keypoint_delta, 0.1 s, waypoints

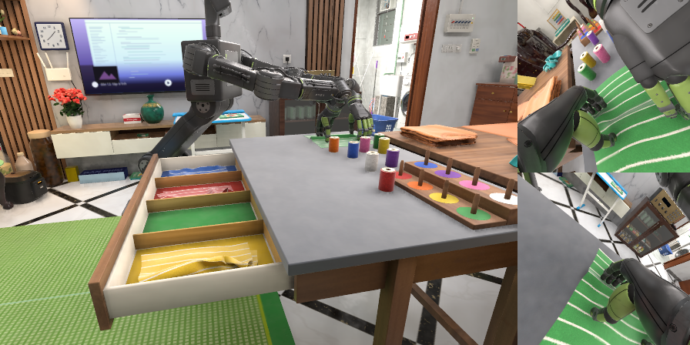R 268 286 1238, 0 100 0, -19 0 98, 57, tips 14 8 124, 21 81 125, 4 80 125, -12 81 121, -28 83 109. L 413 286 1254, 0 100 -1, -20 1 98, 54, tips 15 -12 124, 21 -80 125, 4 -81 125, -13 -81 122, -28 -83 110. Base. Camera 1041, -1 33 94, 100 2 0

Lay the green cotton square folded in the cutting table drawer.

R500504499501500488499499511t501491500i499505501m500506501r500504500l500504500 L501504500495499520500501487t500512500i500495500m500493500r500497500l500497500 B500500500
